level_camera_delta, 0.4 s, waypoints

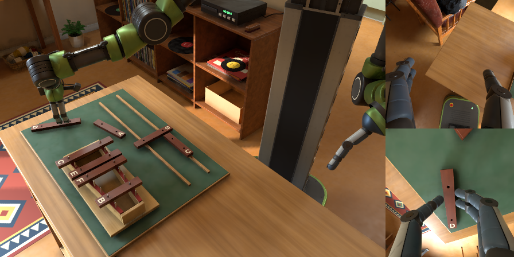R -456 702 896, -1 100 2, 29 2 -96, 21, tips 0 -20 146, 12 18 147, -12 18 147. L 372 516 459, -24 81 -54, -91 0 41, 126, tips 0 75 145, 12 -74 147, -12 -74 147. Base. Camera 752, 0 65 76, 100 0 0

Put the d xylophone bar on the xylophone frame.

R500515500500500500499t500500500i500500500m500500500 L500500500500500500500 B500500500
